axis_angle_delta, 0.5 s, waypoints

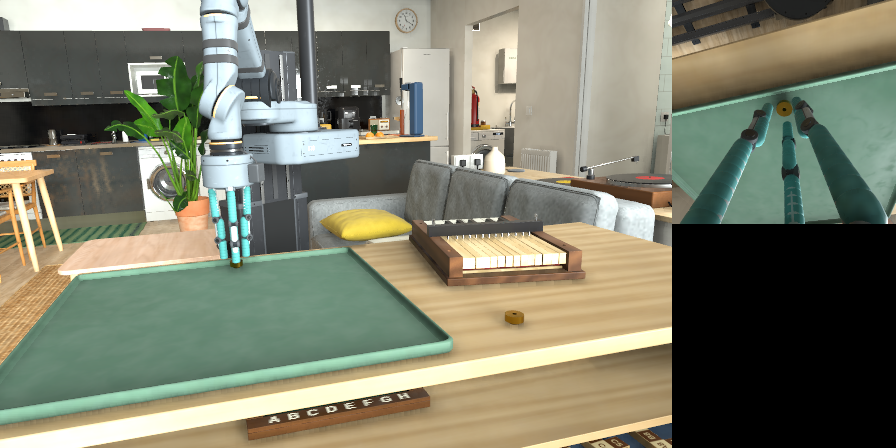R 298 -367 40, 0 0 -100, 0 100 0, 36. Base. Camera 1149 -894 303, -71 68 -21, 70 72 -4

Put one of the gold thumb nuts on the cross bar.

position: -0.1 0.1 -1.4; rotation: 0.24 0.97 -0.04 0.4
base: 0.0 0.0 0.0
